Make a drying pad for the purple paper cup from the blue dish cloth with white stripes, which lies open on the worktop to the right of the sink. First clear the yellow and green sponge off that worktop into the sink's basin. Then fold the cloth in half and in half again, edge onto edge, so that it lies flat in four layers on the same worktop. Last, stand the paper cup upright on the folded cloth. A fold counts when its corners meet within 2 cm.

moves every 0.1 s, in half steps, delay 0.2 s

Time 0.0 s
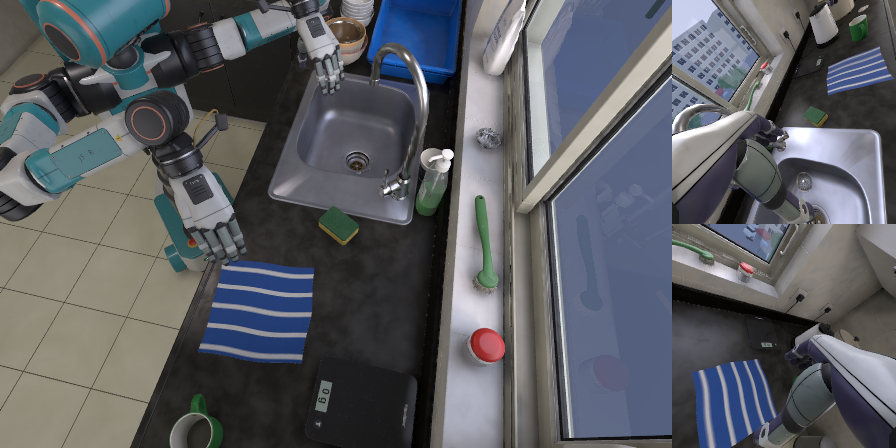C560 R454658338500600500554500416093t515490622i521603619m504605623r487605619l472601598e365642349 L492664447500600500446500584093t515510622i521397619m504395623r487394619l472398598e488669530

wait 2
Li501500500r500508502l500502501
Li502500500m501500500r500536501l501519507
Li502500500m502500500r501558485l504543503
Lr503560464l509560482
Lr504538462l509548467
Lr503516472
Lr501504488l502505487
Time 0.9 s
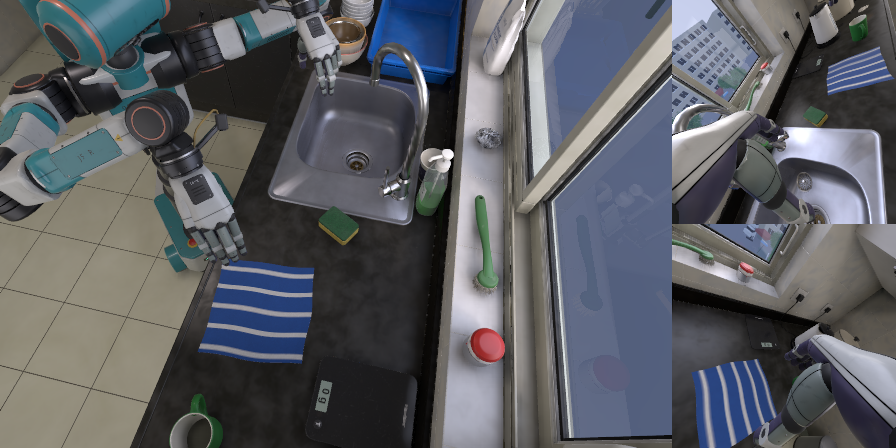C560 R454658338500600500554500416093t515490622i521603619m504605623r487605619l472601598e365642349 L492664447500600500446500584093t515510622i523397619m506395623r488453607l475442602e488669530

Lr500501495l502501498
Ll501501498
Ri501500500r500493502l500498501 Lr500501498
Ri502500500m501500500r500464501l501481507 Ll501501498
Rm502500500r501442485l504457503 Lr500500499l501500498
Rm502500500r503439464l509440482 Ll501500499
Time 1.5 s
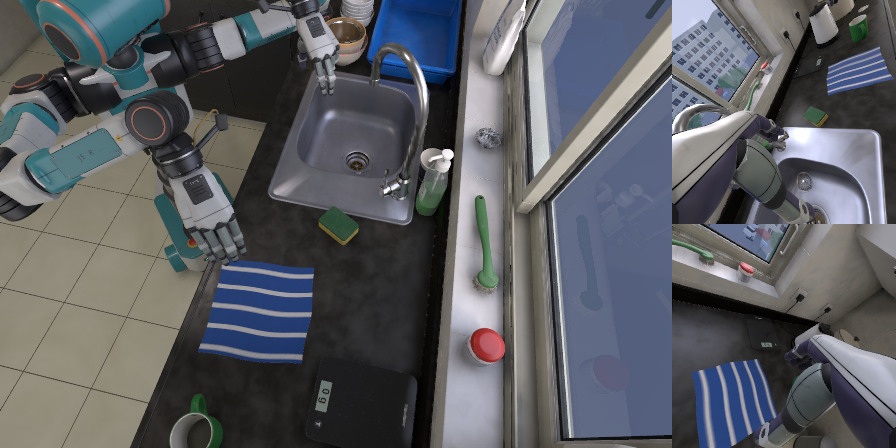C560 R454658338500600500554500416093t515490622i522603619m504605623r487601621l472600599e365642349 L492664447500600500446500584093t515510622i523397619m506395623r491469579l481468572e488669530

Ri501500500r504462462l509452467
Rr503484472
Rr501497491l502495487
Rr500499497l502499498
Rr500499498l501499498
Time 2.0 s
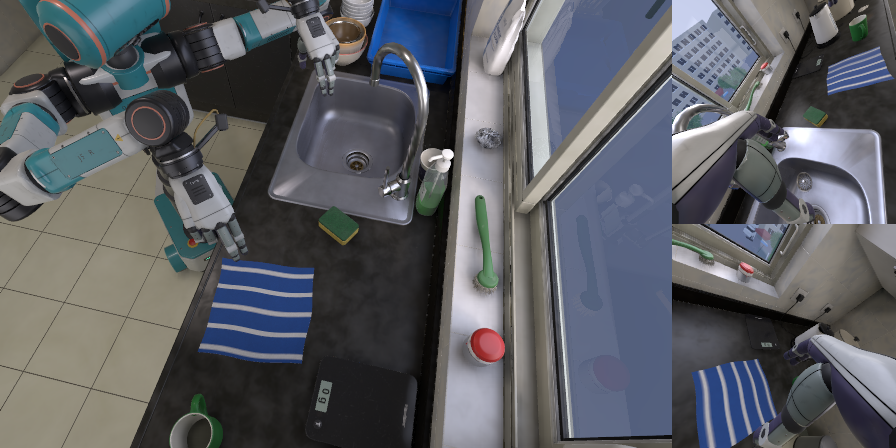C560 R454658338500600500554500416093t515490622i524603619m506605623r491532582l481534575e365642349 L492664447500600500446500584093t515510622i523397619m506395623r491469579l481468571e488669530

hold
L500502500500502500500
Rl501500498 L501504497
Rr500500499 L503506497501504502500
R498498501e502500499 L503506497499506503500e503508497
Rr500500499 L503508497499506503500e501510497
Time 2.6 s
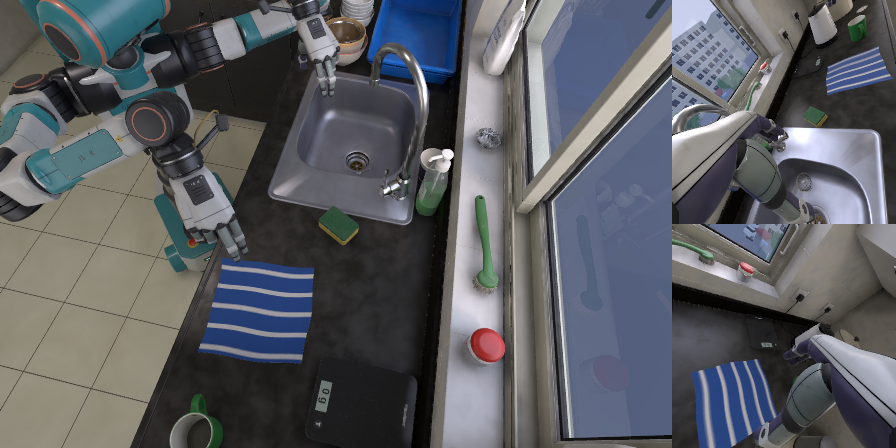C560 R455659337500600500554500416093t515490622i524603619m506605623r491531580l482533571e365642349 L493664446500600500448499585093t515510622i523397619m506395623r491469579l481468571e488669530

Rr500500499e499500498 L501508497499508503500e503512497
L503512497500508504500e501516497
R503500501 L506514493500508504500e501516497
R501500502 L505516491502510504500e503516497
L501516488499512503500e502514495
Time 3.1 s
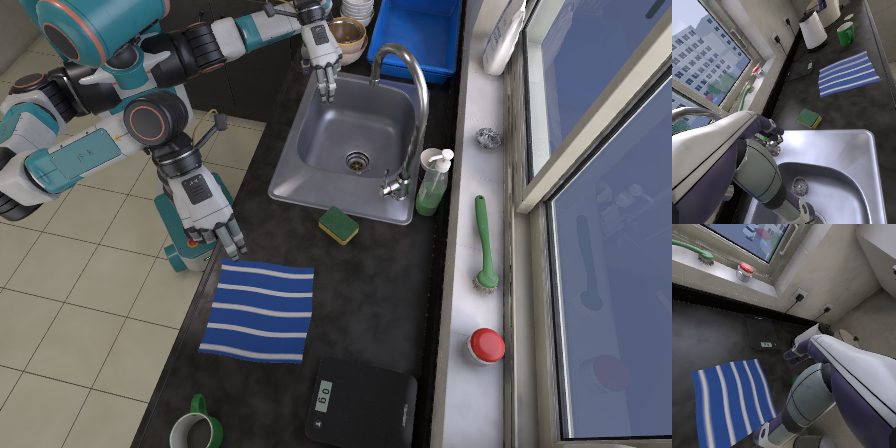C560 R454658338500600500554500416093t515490622i524603619m506605623r491531579l482533570e364642349 L493667445496600500454498589093t515510622i523397619m506395623r491469579l481468571e489672529

R499498503 L503518488497514503500e502518495
L503518483498514505500e506518489
L503520477500516504500e508516488
R497498499 L501520478497516503500e506514484
L499522478497516503500e507520486
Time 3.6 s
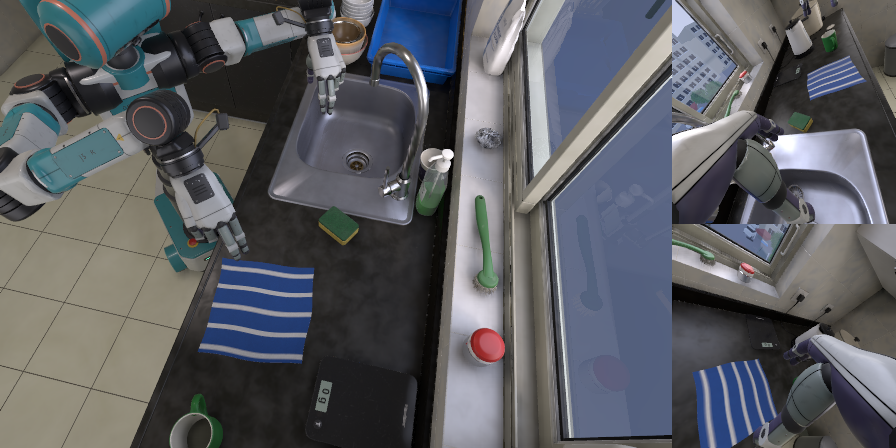C560 R454658338500600500554500416093t515490622i524603619m506605623r491531579l482533570e365642349 L494673440492600500467497594093t515510622i523397619m506395623r491469579l481468571e490677526

L500522476497518503500e508518483
L498522470497520503500e509516481
L495522469496520502500e509516481
R498500501 L495522469496520502500e510518478
L494522468496520502500e510516478
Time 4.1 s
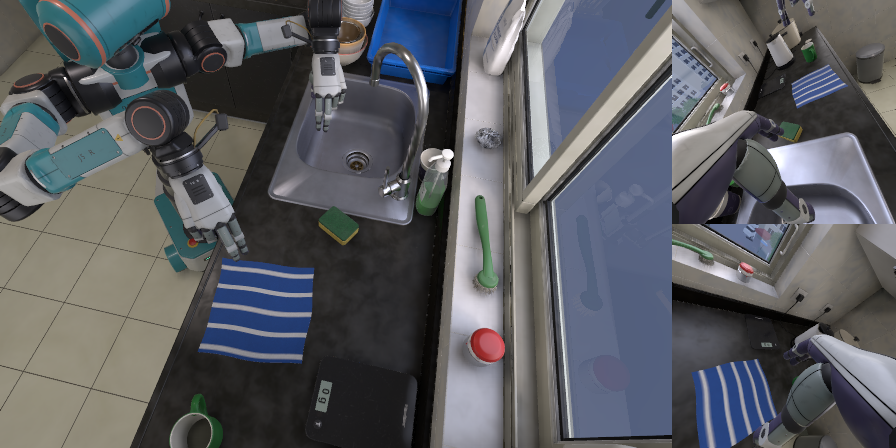C560 R454658338500600500554500416093t515490622i524603619m506605623r491531579l482533570e365642349 L494679434489599500483498598093t515510622i523397619m506395623r491469579l481468571e492680522

L491520465496522502500e511514475
L489520466496522502500e511514475
L490520463496522500500e511512475
L488520464497520499500e512510468
L486518465497520497500e511506471
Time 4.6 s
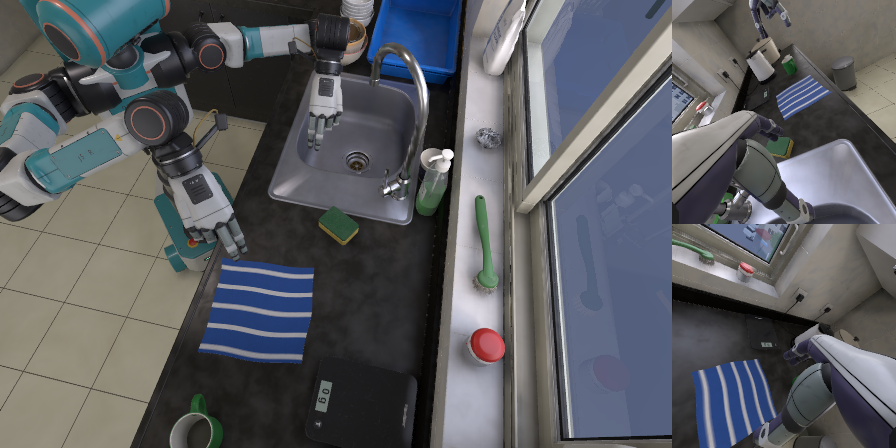C560 R454658338500600500554500416093t515490622i524603619m506605623r491531579l482533570e365642349 L492685424488599499503501600093t515510622i523397619m506395623r491469579l481468571e495683516

L486516465497520497500e511504471
L487516466497520497500e510502474
L485514467497520497500e510498474
L486514469498518496500e510494478
L488512473498516496500e509490476
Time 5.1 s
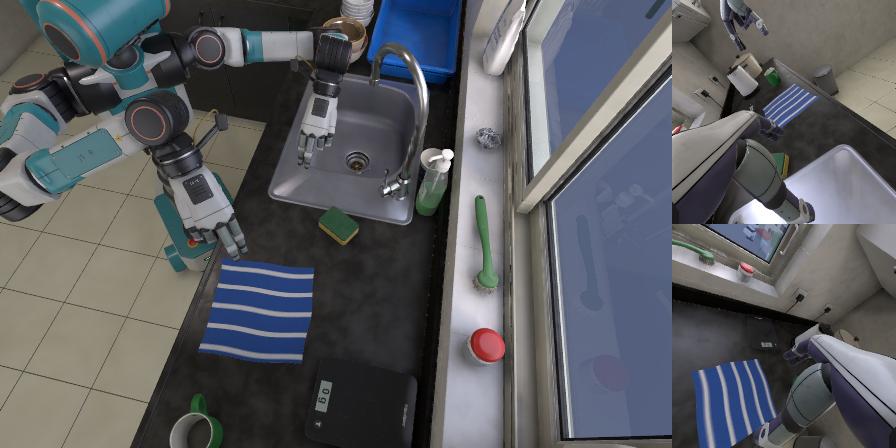C560 R454658338500600500554500416093t515490622i524603619m506605623r491531579l482533570e365642349 L488690414490600499523503597093t515510622i523397619m506395623r491469579l481468571e498684508

L489512474498516496500e508492479
L489512476498516495500e507490481
L490510478498514495500e506488484
L492508482500512496500e506488484
L493508485500510496500e505490487
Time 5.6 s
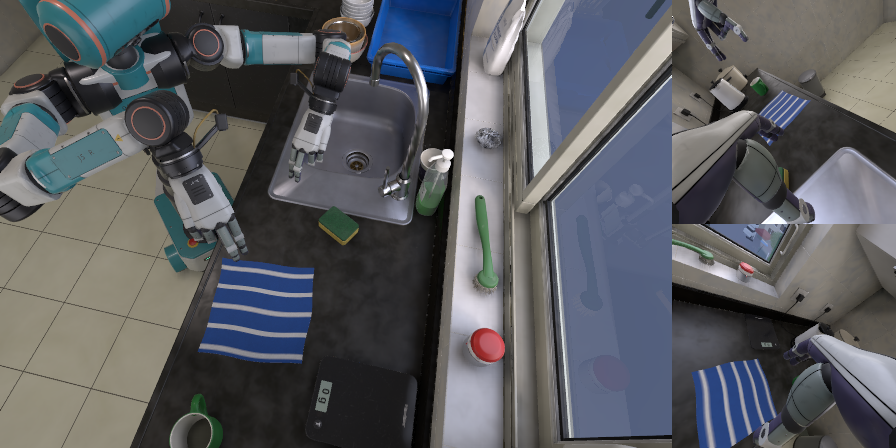C560 R454658338500600500554500416093t515490622i524603619m506605623r491531579l482533570e365642349 L485693407494600499538503592093t515510622i523397619m506395623r491469579l481468571e501683501

L493508485500508496500e505488491
L494506487498508496500e504492489
L498504490498508496500e503494492
L497504493501506497500e503494492
L498502495e502494495
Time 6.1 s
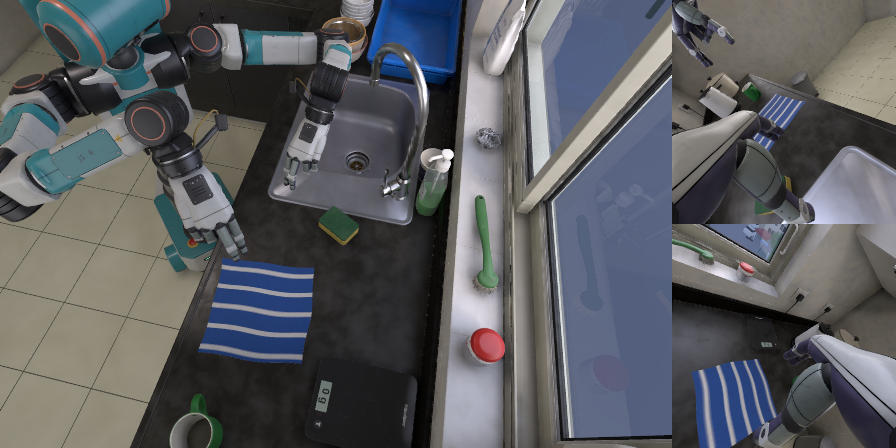C560 R454658338500600500554500416093t515490622i524603619m506605623r491531579l482533570e365642349 L484696402499600500548501588093t515510622i523397619m506395623r491469579l481468571e502679497

L498500496499502498500e501496497
hold
L498500501
hold
hold
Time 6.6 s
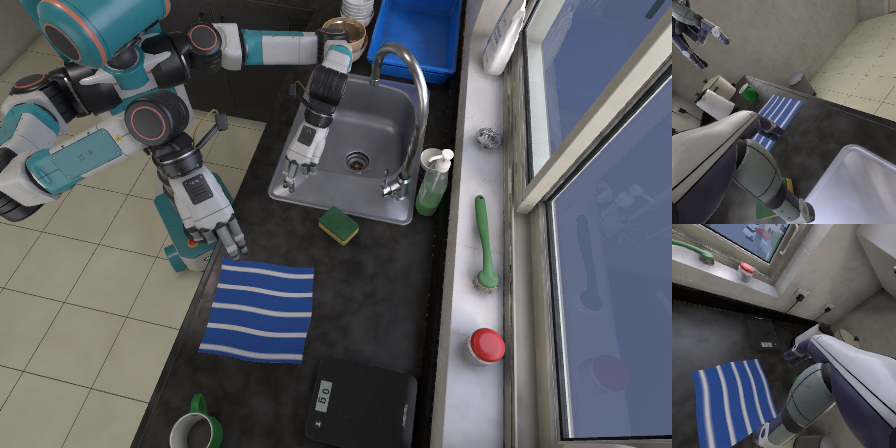C560 R454658338500600500554500416093t515490622i524603619m506605623r491531579l482533570e365642349 L484696401500600500549500587093t515510622i523397619m506395623r491469579l481468571e503678496

hold
hold
L500498500
hold
L498496501
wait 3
L507508490503504501500t500496500i500503501m500503500
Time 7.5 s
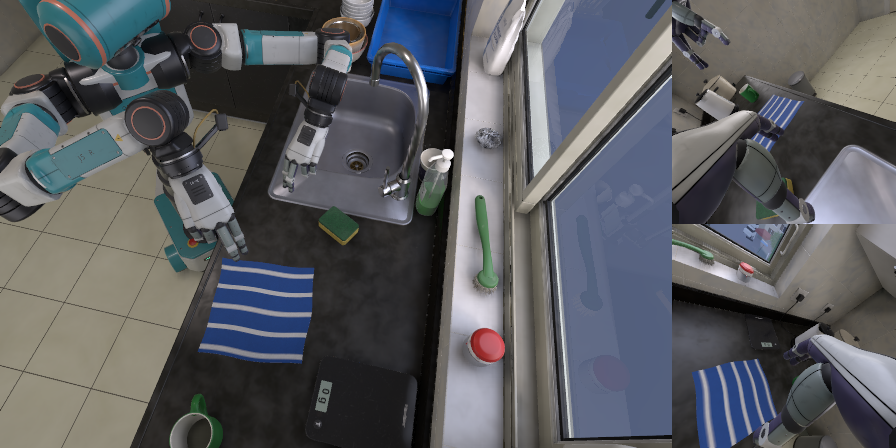C560 R454658338500600500554500416093t515490622i524603619m506605623r491531579l482533570e365642349 L484696401500600500549500587093t515510622i523397619m506395623r491469579l481468571e503678496

L515520480504508500500t500495501i500502501r500500499
L527536464507512501500t500480502i500508502m500510501r500501496l501500498
L537548450508516503500t500499500i500501500m500502500r500500499l501500500
L543552444510518502500t500498500i500501500m500502500
L547550444509518500500t500506498i501500500r500500501
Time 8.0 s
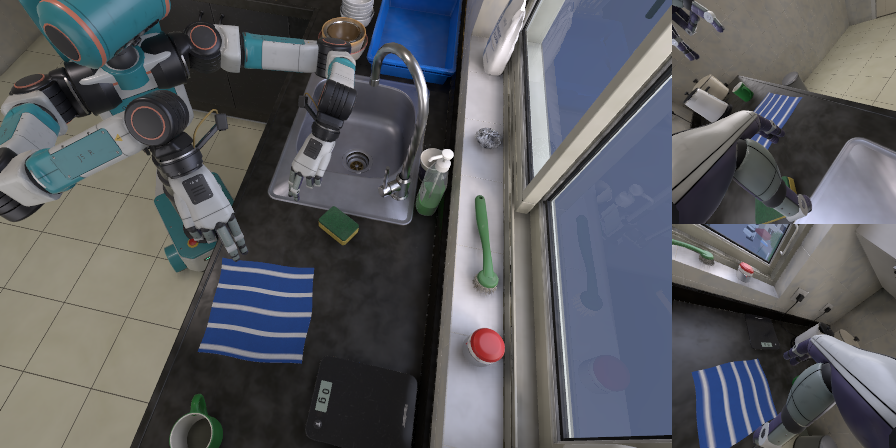C560 R454658338500600500554500416093t515490622i524603619m506605623r491531579l482533570e365642349 L488702395499600504555497583082t515498624i523402621m506402623r491469577l482468570e503682489

L557540452499514498500t500504499i501500500m500499500
L566530462490510498500
L562530472488508497500i500499500
L549536482488504497500
R497498503 L527534497
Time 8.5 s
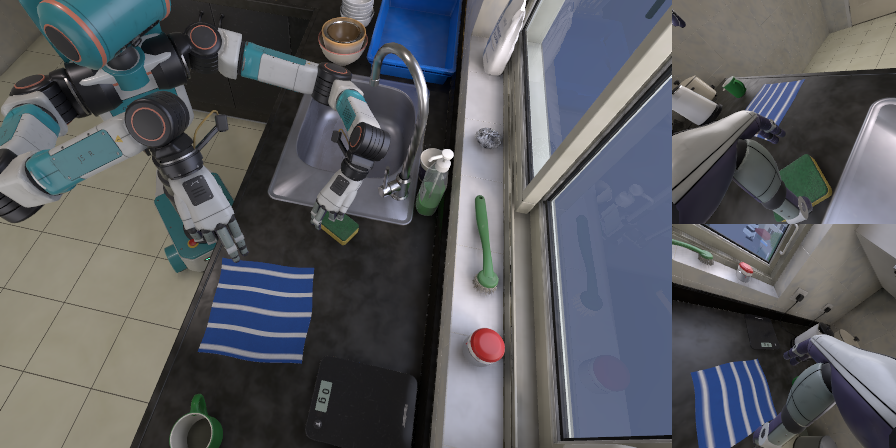C560 R455658337500600500554500416093t515490622i524603619m506605623r491531579l482533570e365642349 L505715381499600504567498574089t515505622i524401620m506400623r491469578l482468570e502689469

L508524499497500497500
L498514496
L498504496
hold
hold
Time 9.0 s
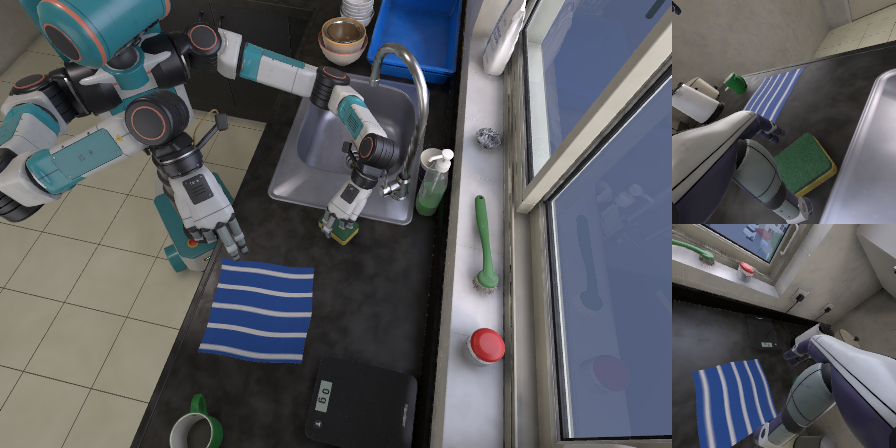C560 R454658338500600500554500416093t515490622i524603619m506605623r491531579l482533570e365642349 L509721380500600500567500574090t515505622i524401620m506400623r491469578l482468570e501691469

hold
hold
hold
R502498504 L504498505
hold
hold
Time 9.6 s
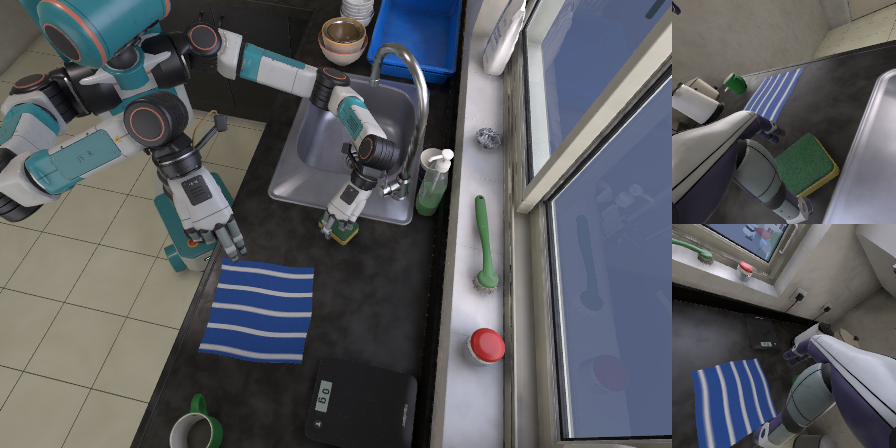C560 R454658338500600500554500416093t515490622i524603619m506605623r491531579l482533570e365642349 L509721380500600500567500574090t515505622i524401620m506400623r491469578l482468570e501691469

hold
L496506502t500499500i500499500
L496516502t500496500i500502501m500504500
L495528502t500492500i500506502m500507500e499504507
L492536501t500490500i500509502m500510500
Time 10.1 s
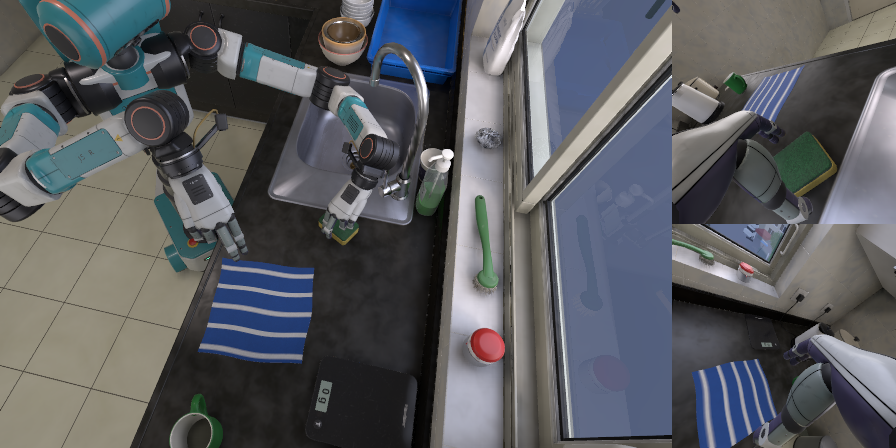C560 R454658338500600500554500416093t515490622i524603619m506605623r491531579l482533570e365642349 L509723381500600500567500574088t515504622i524400620m506401623r491469578l482468570e501692470

L492530501t500489500i500510502m500511500
L494520501t500490500i500511501m500511500
L496510502t500492500i500510501m500511500
Lt500493500i500511500m500505500
Lt500493500i500504500m500506500
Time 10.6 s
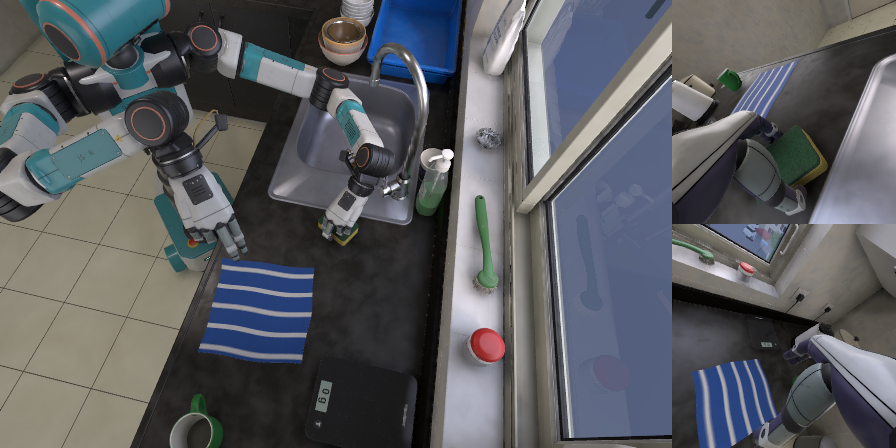C560 R454658338500600500554500416093t515490622i524603619m506605623r491531579l482533570e365642349 L508729381500600500567500574062t515491622i524414623m506415623r491469578l482468570e501694471

R501498502 L500500500t500492500i499503500
Lt500501500i499504500
Lt501498499i499503500m500504499r500500499
Lt501492499i500506500m500506499r500501496l501500498
Lt501486498i500507500m500508498l502501496
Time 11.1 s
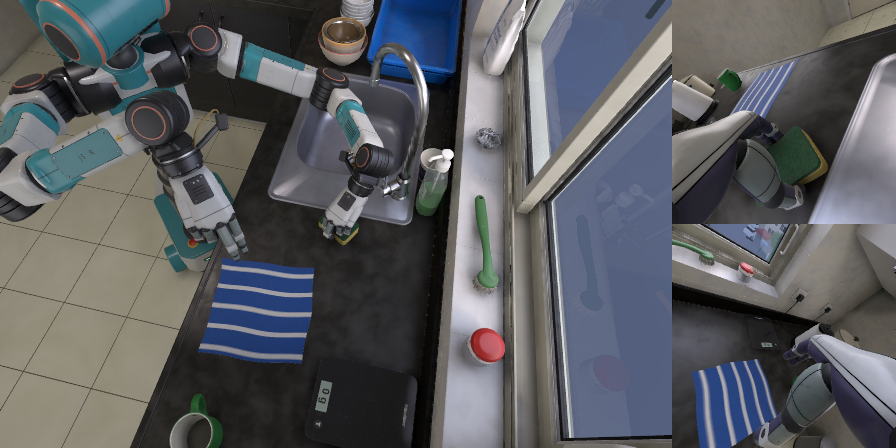C560 R454658338500600500554500416093t515490622i524603619m506605623r491531579l482533570e365642349 L508729381500600500567500574055t515490622i524419623m506420624r491469578l482468570e501694471

Lm500508498r500501496
R498500501 Lt500488498i499507499m500507498r500501496l502500496
Lt500488499i499507500m500507499r500501496l502501496
Li499506499r500501496l501501496
Li500506499m500506499r500501496l501501496
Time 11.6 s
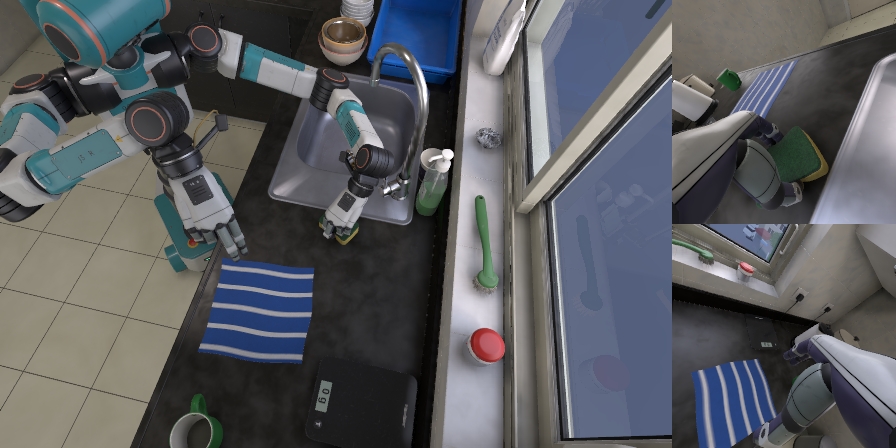C560 R454658338500600500554500416093t515490622i524603619m506605623r491531579l482533570e365642349 L507730380500600500567500574044t515484621i523424623m506425622r492470573l483469565e501694471

Lm500506499r500501496l501500497
R501498502 L499496503t501494499i500503500m500504500r500501496
L497486503t501496499m500503500r500500497l500499499
L492472506m500502500r500499498l500499502
L478454519t500496500i500503500r500499501l500499504
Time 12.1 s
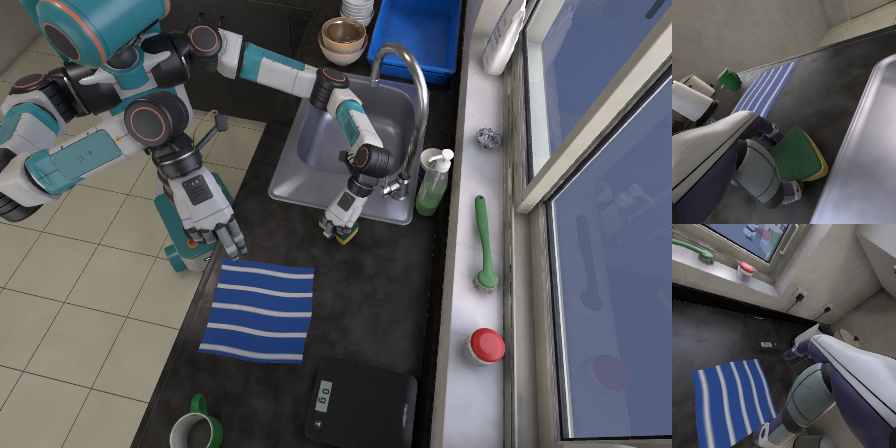C560 R454658337500600500554500416093t515490622i524603619m506605623r491531579l482533570e365642349 L507729381500600500567500574042t515483622i524425623m506427623r492472569l484470560e501694471

L465446533500496500500t500496500i500502500r500499503l500499505
L453458552504486498500t500497500m500502500r500499503l500499505
R500500500 L445474568505476498500r499499503l500499505
R499498503 L444486580504474498500m500502499r499500502
R498498501 L449492587504476500500r500500502l500500503
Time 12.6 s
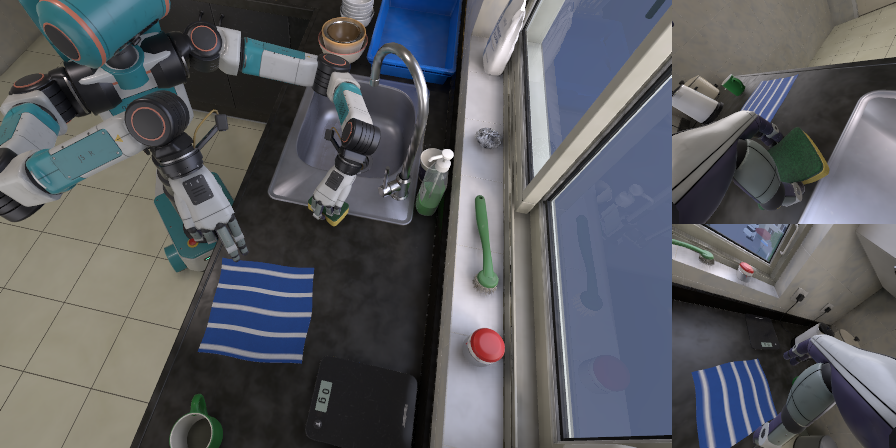C560 R454658338500600500554500416093t515490622i524603619m506605623r491531579l482533570e365642349 L497718393502600502559497581047t515487622i524424623m506426624r492470573l483468565e502688487

L461500594504476500500r500500501l500500503
R501500502 L475506601502476499500
L494514604500478500500
R499498503 L511520602496478502500i500502500r500500501e442380605
L525526599495480502500
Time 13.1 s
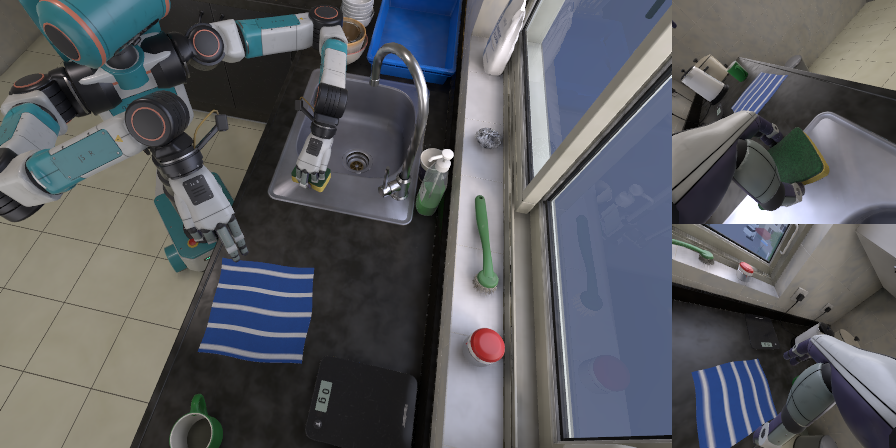C560 R454658338500600500554500416093t515490622i524603619m506605623r491531579l482533570e365642349 L488719419503600505539495592048t515487623i524424623m506425623r492469576l482469568e495667518

L532528595496482500500
L534530594498482501500
L534530594496482502500l500499501
L536532595496482500500t500496500
R500498500 L536534594497480499500
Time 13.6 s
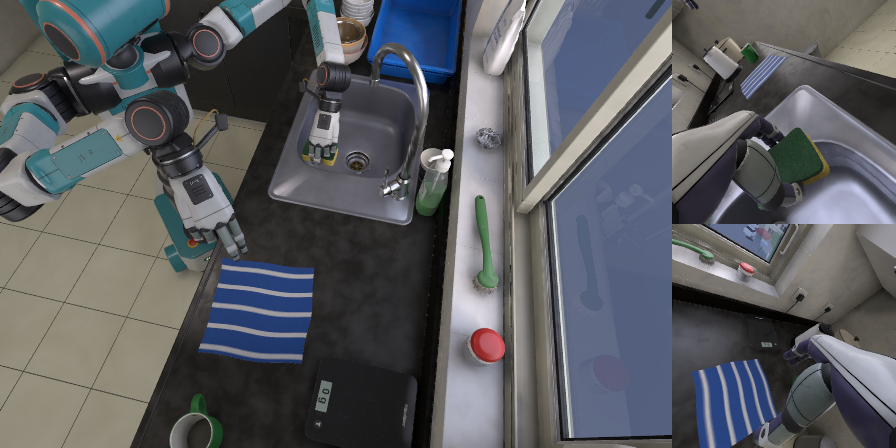C560 R454658338500600500554500416093t515490622i524603619m506605623r491531579l482533570e365642349 L495726442501600501523499597048t515487623i524423623m506425623r492469577l482469568e481647534

L536544585498482501500
L541556576498486501500
L543570562500490500500
L544578548503494501500
L545584537
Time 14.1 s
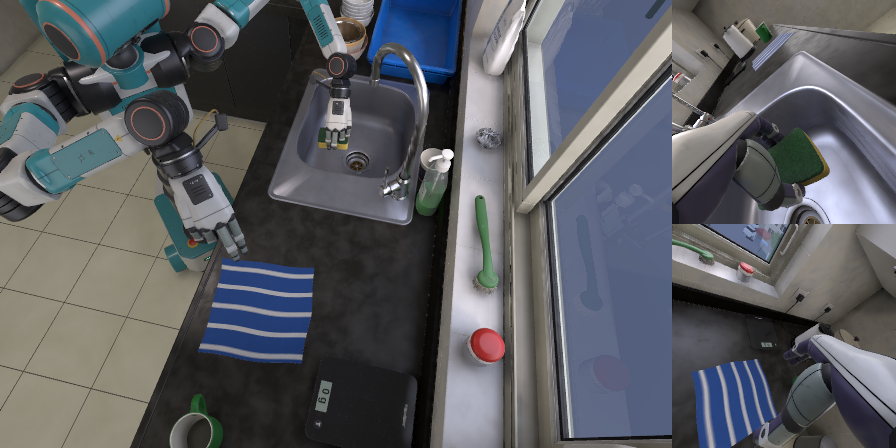C560 R454658338500600500554500416093t515490622i524603619m506605623r491531579l482533570e365642349 L506739466501600498507502600049t515488623i524423623m506425623r492469577l482468569e470646545

L544586529504498500500
L537580523504498500500
L531570519
L518556511502498499500
L506540504
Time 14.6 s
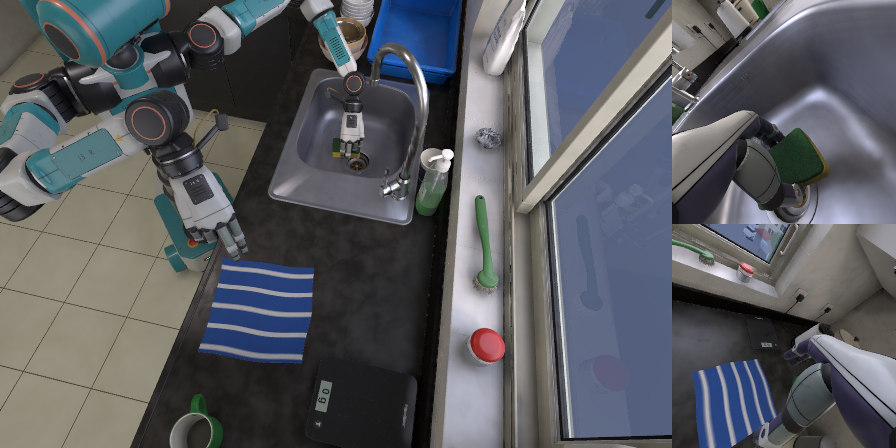C560 R454658338500600500554500416093t515490622i524603619m506605623r491531579l482533570e365642349 L517762474500600500505500600049t515488623i524423623m506425623r492469577l482468569e477660541

L501526502
L500516500
hold
R498500501 L498502501
hold
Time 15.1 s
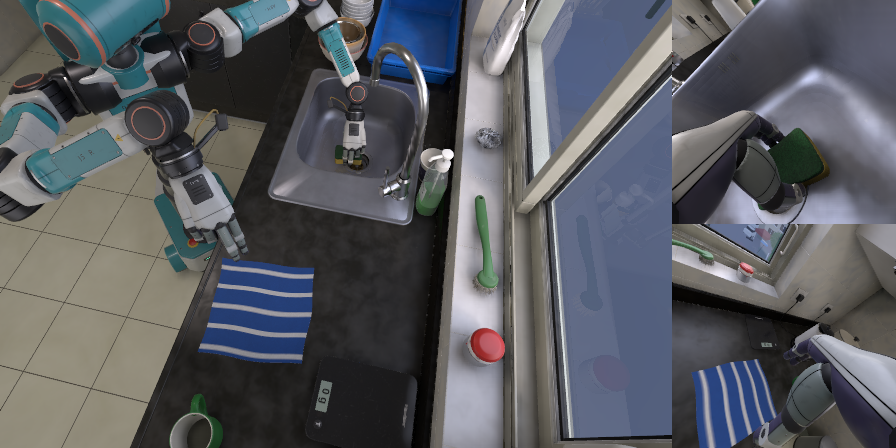C560 R454658338500600500554500416093t515490622i524603619m506605623r491531579l482533570e365642349 L519770475500600501504499600049t515488623i524423623m506425623r492469577l482468569e482665537

hold
L500498500
hold
L497498499
L497498497
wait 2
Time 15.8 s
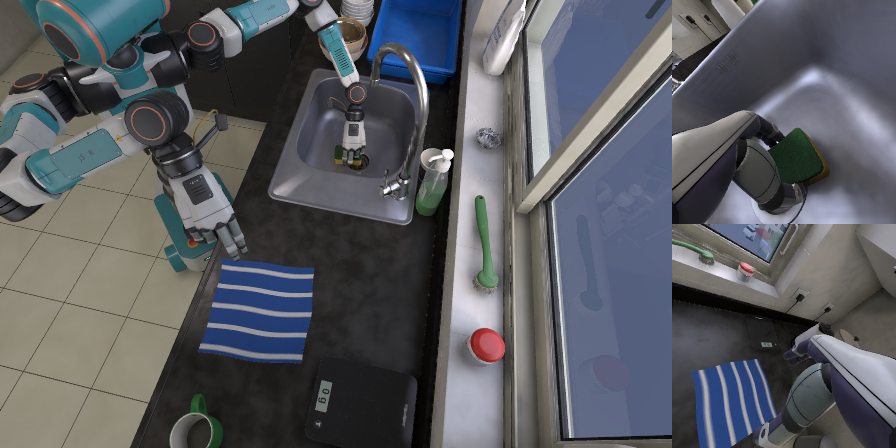C560 R454658338500600500554500416093t515490622i524603619m506605623r491531579l482533570e365642349 L519770475500600501504499600049t515488623i524423623m506425623r492469577l482468569e482665537

Lt500494499
Lt500497499i500499500m500499500
Lt500504500i500491500m500490501r500499500l500500501
Lt500510500i500485499m500483500r500499501
Lt500511499i500486498m500485499l500500502
Lm500490499
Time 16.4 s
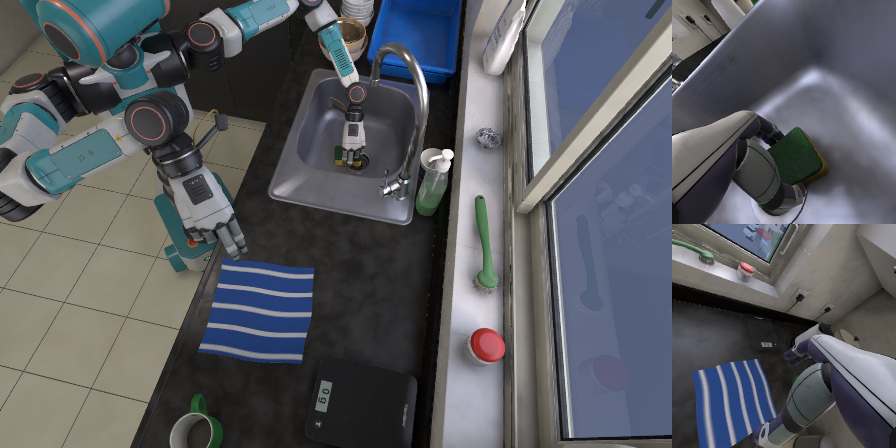C560 R454658338500600500554500416093t515490622i524603619m506605623r491531579l482533570e365642349 L519770475500600501504499600063t515493623i524414623m507415624r492469577l482468569e482665537

Lm500496499
Lt501500500i500499500m500499500
hold
hold
hold
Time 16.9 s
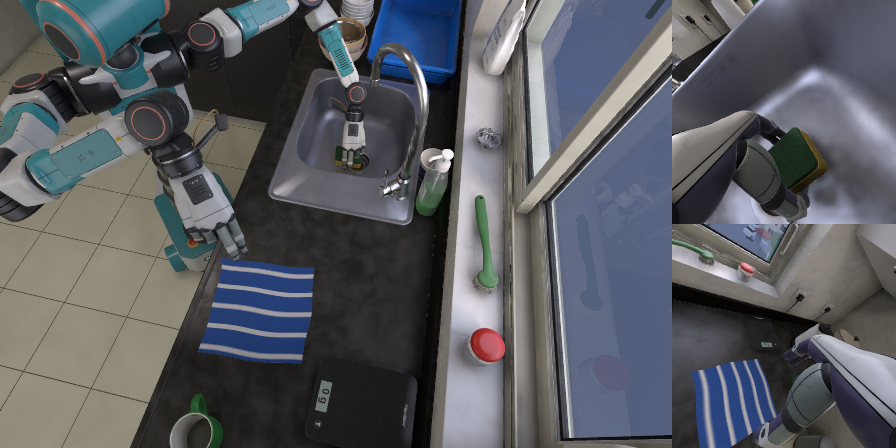C560 R454658338500600500554500416093t515490622i524603619m506605623r491531579l482533570e365642349 L519770475500600501504499600079t515499622i524406622m507405623r492468578l481468571e482665537

Lt499500500
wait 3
L498490501
L498478501
L500462500
L500448500
L500452500
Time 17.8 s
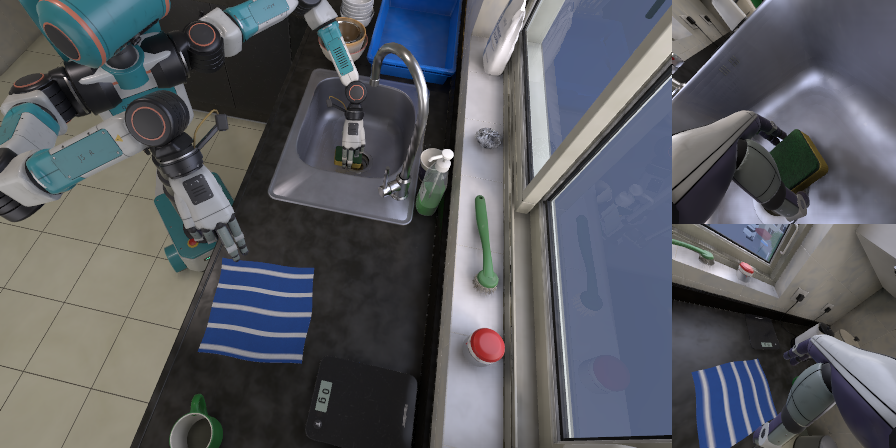C560 R454658338500600500554500416093t515490622i524603619m506605623r491531579l482533570e365642349 L518767475500600501504499600078t515499622i524406622m507406623r492468578l481468571e480663539

L500466500
L500482500
L500492500
hold
hold
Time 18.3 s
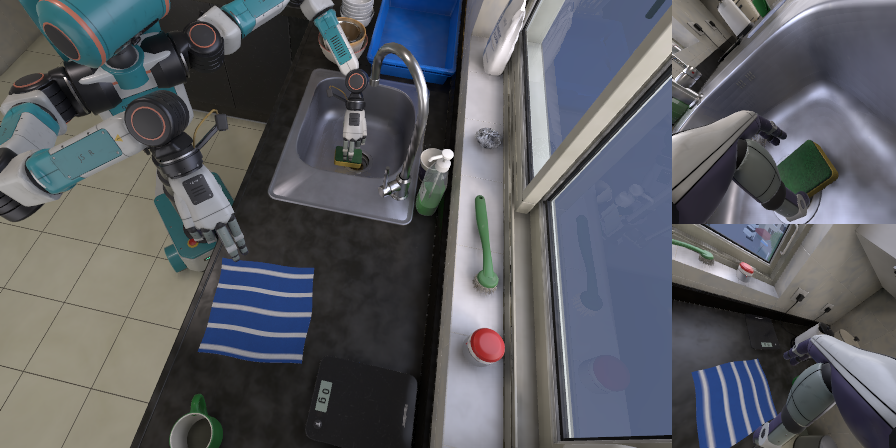C560 R454658338500600500554500416093t515490622i524603619m506605623r491531579l482533570e365642349 L519758475500600501504499600078t515499622i524406622m507406623r492468578l481468571e477659541

R497506499500502500500t500501500m500499500 L490488493497500503500t500499500i500508501m500501500
R494514496500506500500t500505500i500496501m500496500 L480472485497500508500t500496500i500512501m500504500
R490528493500510500500t500508500i500493502m500492500 L465450472496500515500t500493500i500513501m500508500
R487536491500514500500t500510500i500491503m500490500 L453434460494500520500t500490500i500512500m500510500
R484542490500516500500t500510500i500493502m500489500 L451428450492500521500t500490500i500511500m500511500
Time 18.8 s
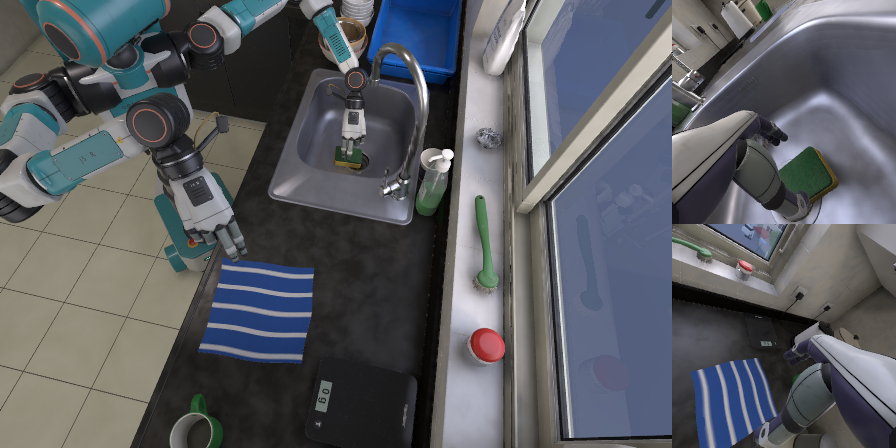C560 R454660337500600500552500415093t515492622i524602619m506604623r491531579l482533570e364643348 L516755473497600499504501600073t515498622i524413623m507407623r492468578l481468571e476658542

R485544491500516500500t500511500i500493502m500489500 L452430443494502520500t500492500i500505500m500511500
R487542491500516500500t500511500i500492501m500489500e488514492 L453434434499506512500t500493500i500504500m500511500
R487542491500516500500t500509500i500490501m500489500 L456438428504510498500t500494500i500504500m500505500
R484542490500516500500t500507500i500490500m500489500 L458440422507512490500t500493500m500505500
R484544490500516500500t500505500i500489500m500489500 L461444414508514488500t500493500m500504500
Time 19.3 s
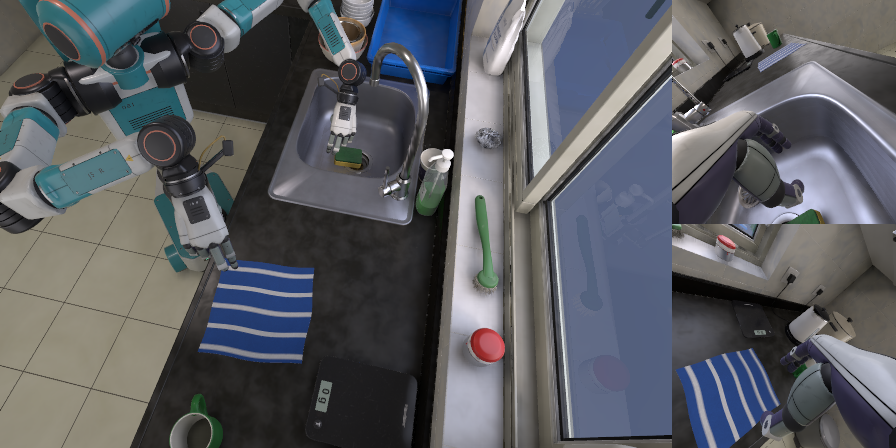C560 R450673334500600500538500407062t515509622i524588623m506585623r491531579l482533570e361649346 L502735457481598496506505600043t515483622i524427623m507425623r492468578l481468571e475652541

R487542491500516500500t500505500i500489500 L464448411508516488500t500500499i499502500m500504499r500501499l501500500
R487542491500516500500t500506500i500493500m500495500 L467450412508514488500t500501500i499500500m500501500r500501500
R484542490500516500500t500507500i500495500m500496500 L467450412508512488500t500498500m500501500
R484544490500516500500t500507500i500496500 L468452409508512488500t500497500i500501500m500501500
R487542491500516500500t500501499i500496500m500496499r500500499 L471458406506514489500t501492499i500503500m500504499r500500497l501500498
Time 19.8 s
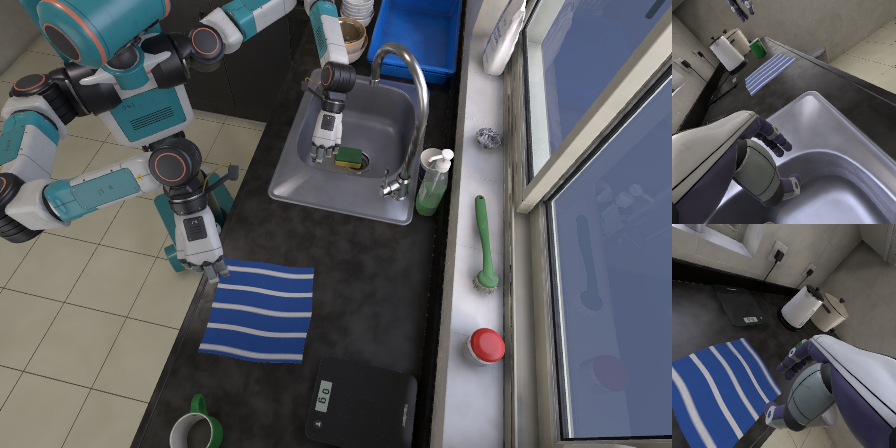C560 R446685332500600500523500403039t515518622i524573623m506572623r491531579l482533570e359655344 L492720433494600506520495598035t515479622i523430623m506429623r492469578l482468570e487657529

R487542491501516502500t501515495i499489498m500490497r500499497l501499498 L474464404506512489500t500498500i501500500m499500500r500500499l500499500
R485542491498516501500t500502500i499500500m500501500r500500499l500500501e499514498 L479470400504508489500m500499500l500499501
R485544491500516500500t500507499i500498500m500499500r500500499l501500500 L484478397501502493500i500498500
R487538491500516500500t499495502i501505501m500505502r500501501l500501502 L489486398497498497500
R488534492500516500500l500500501 L493494396496494500500
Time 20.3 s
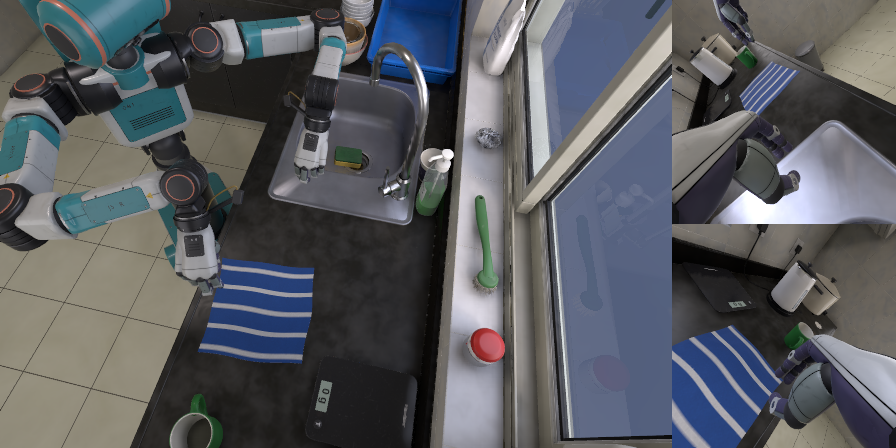C560 R442696329500600500509500400020t516530620i523565622m506565621r491531577l482532569e359660343 L486711409504599512528488595029t515474622i524431623m506431623r492469577l482468570e500676505

R491530495500516500500i500503500 L497500396495492502500
R491526495500516500500 L502506396494494501500
R494526496500512500500r500500499 L504508397494494501500
R495526498500508500500 L502508398494492501500e488506409
R495526498 L502506396494492501500
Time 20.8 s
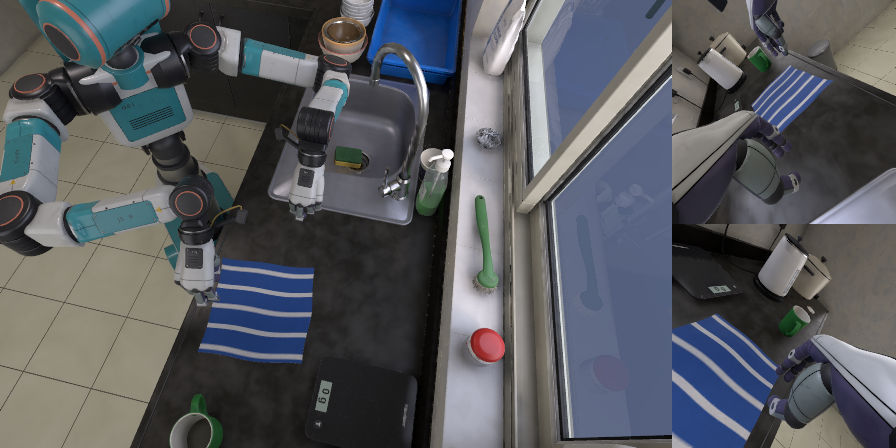C560 R440705327500600500494500400029t515525622i524570623m506569623r491532579l482532571e359665343 L485710380503600509524491597030t515475622i523430623m506430623r492469578l482468570e503688474

R495526498 L504506397494494501500
R495528498 L504508397494494501500
R497528497 L504508397494492501500
R497528497e497508499 L503508395493492499500
R497528497 L504510397493494499500
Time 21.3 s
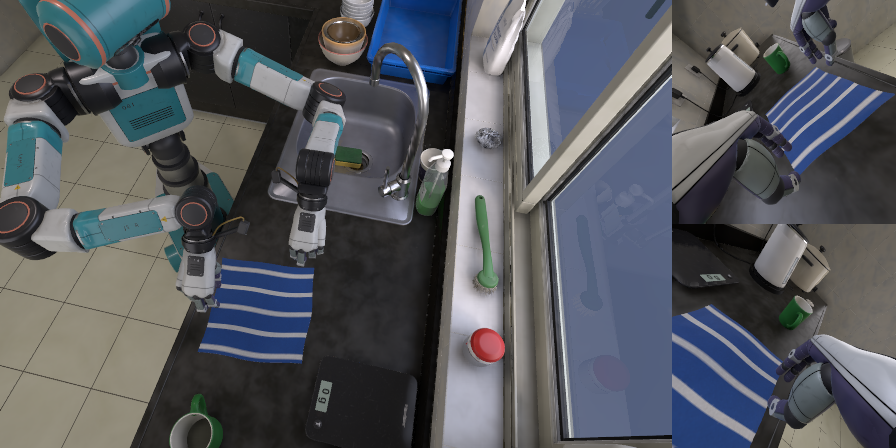C560 R438713326500600500490500400030t515525622i524570623m506569623r491532578l482532571e358669343 L486711351501600505517495598030t515475622i523430623m506430623r492469578l482468570e497689449

R497526499 L504516411492494501500
R498526501 L505526423494494501500
R498526501 L505540447496496500500
R498526501 L504550470
R498520501 L504544489
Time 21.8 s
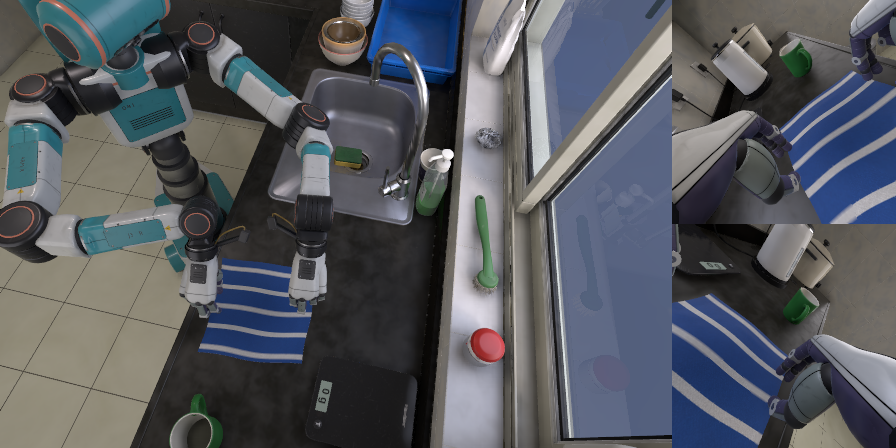C560 R438721326500600500490500400030t515525622i524570623m506569623r491532578l482532571e357673342 L487716325499600501511499599030t515475622i523430623m506430623r492469578l482468570e485687427

R501512502 L503530497497498499500
R500506500 L502514499
hold
hold
hold
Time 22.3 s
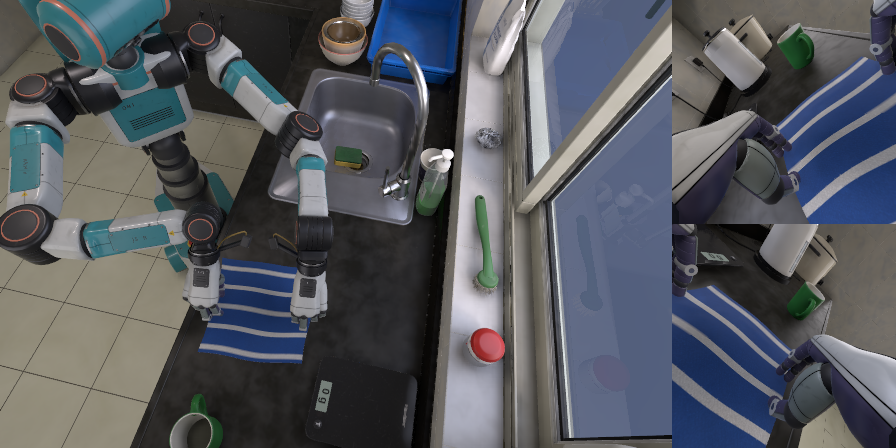C560 R438726326500600500490500400030t515525622i524570623m506569623r491532578l482532571e357676343 L487725321500600500510500600030t515475622i523430623m506430623r492469578l482468570e482691424

hold
hold
R499496503
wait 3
R500508500 L499508503
R500524500 L501524502
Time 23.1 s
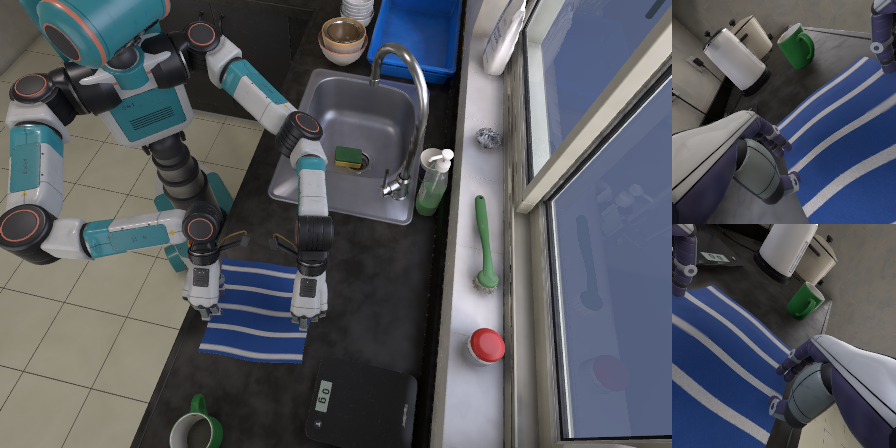C560 R438726326500600500490500400030t515525622i524570623m506569623r491532578l482532571e357676343 L487725321500600499510501600030t515475622i523430623m506430623r492469578l482468570e482691424

R500528500 L500530500502500499500
R500518500 L499520498
R498510501 L498508501
R498512501 L500508500
R498514501501502502500m500501500 L500510500m500500501
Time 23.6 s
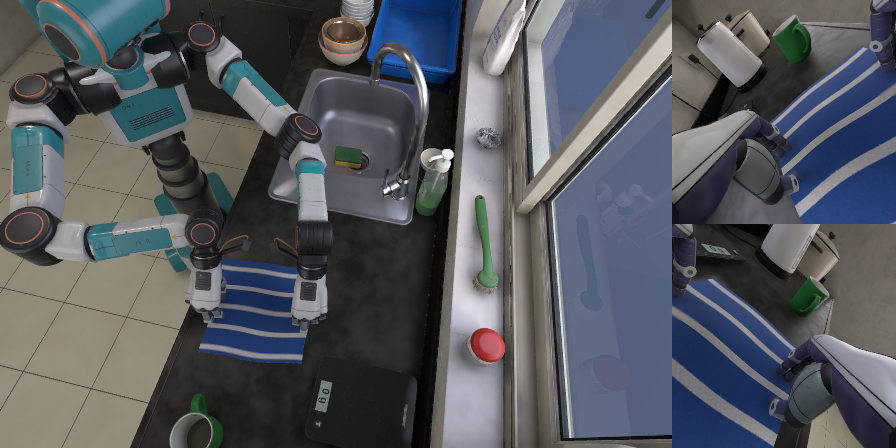C560 R438730325500600500490500400029t515525622i524570623m506569623r491532578l482532571e357678343 L487730321500600500510500600030t515475622i523430623m506430622r492469578l482468570e481693424

hold
Rm501501500
R498512501m501501500
hold
Rt500499501 L501512502m500499500
R500510500t500500501m500501500
Rt500504500i500498500m499498500r500499498l501500499 Lt501500501m500498501
Rt501509498i500495499m499496499r500499496l502499496
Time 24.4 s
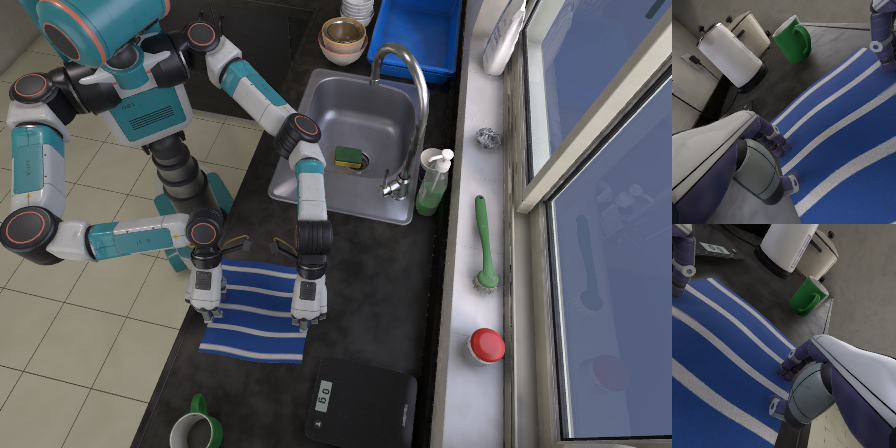C560 R438730326500600500489500401029t515526621i524570623m507570622r491532578l482532571e358678343 L487730321500600500510500599030t515475622i523430623m506430623r492469578l482468570e481693424

Rm500495499
Rt501505499m500497500r500499496l502499496 L500512500
Rt500499501i500500501m500500501r500499496l501499496
Rt500497501r500499496l501500497
Rr500499496
